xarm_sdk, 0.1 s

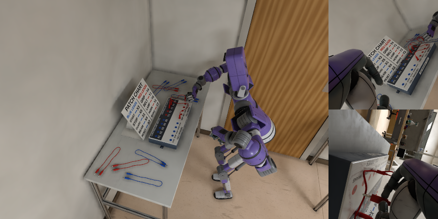R 425 -279 109, 89 21 -40, -23 97 0, 1, tips 17 34 106, 19 55 109, 7 45 63, -10 43 56. L 286 380 419, 16 -21 -96, -59 76 -27, 11, tips 17 -28 107, 17 -66 108, 7 -44 74, -10 -40 66. Base. Camera 536 1220 1466, 3 -71 -70, -100 -3 -1
right.set_servo_cartesian([425.3, -279.3, 108.7, -179.8, 66.4, -166.7])
right.set_gripper_position(6)
right.move_thumb(17.2, 34.3, 106.4)
right.move_index(18.9, 55.2, 108.5)
right.move_middle(6.6, 44.8, 63.3)
right.move_ring(-10.0, 42.9, 56.1)
left.set_servo_cartesian([285.9, 380.5, 418.6, -164.5, 0.0, -142.3])
left.set_gripper_position(99)
left.move_thumb(17.1, -28.5, 106.6)
left.move_index(17.5, -65.5, 108.1)
left.move_middle(6.7, -43.7, 74.2)
left.move_ring(-10.4, -39.9, 65.7)
base.move(0.0, 0.0, 0.0)

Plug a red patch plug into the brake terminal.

right.set_servo_cartesian([423.5, -278.5, 107.0, -180.2, 66.2, -166.9])
right.set_gripper_position(0)
right.move_thumb(17.3, 38.9, 104.4)
right.move_index(19.7, 49.6, 105.4)
right.move_middle(6.6, 44.8, 63.8)
right.move_ring(-10.5, 43.0, 56.2)
left.set_servo_cartesian([285.6, 380.9, 418.7, -164.5, 0.0, -142.4])
left.move_thumb(16.4, -29.0, 106.6)
left.move_middle(6.7, -43.8, 74.3)
left.move_ring(-10.4, -40.7, 65.2)
base.move(0.1, -0.1, 0.0)
